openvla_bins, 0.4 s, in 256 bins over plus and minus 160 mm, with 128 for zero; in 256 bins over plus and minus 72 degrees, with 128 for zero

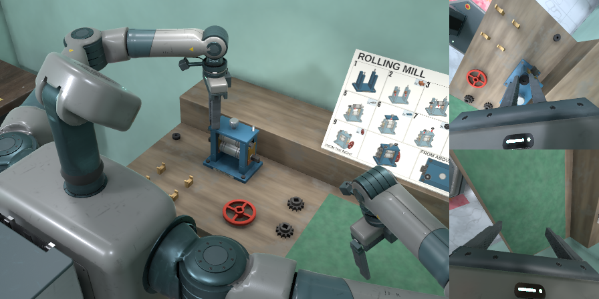R 377 249 1103, 32 67 67, 82 -55 16, 120. L -30 -85 1422, -2 77 64, -22 -62 75, 27. Base. Camera 1008, 1 -77 -64

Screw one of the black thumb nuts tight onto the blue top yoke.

128 128 128 128 128 128 239 128 128 128 127 129 129 74 128 128 128
